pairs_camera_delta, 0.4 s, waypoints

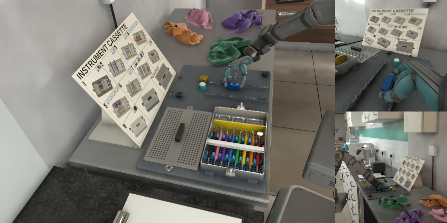R 244 -100 987, -11 99 7, -95 -12 28, 28, tips 13 12 104, 13 67 105, 5 37 62. Base. Camera 642, -11 -74 -67

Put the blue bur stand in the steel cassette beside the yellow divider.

grip=-17 thumb thumb_x=+0 thumb_y=+10 thumb_z=-1 index index_x=+0 index_y=-11 index_z=-1 middle middle_x=+0 middle_y=+0 middle_z=-7 | base forward=+0 left=+0 turn_left=+0.0
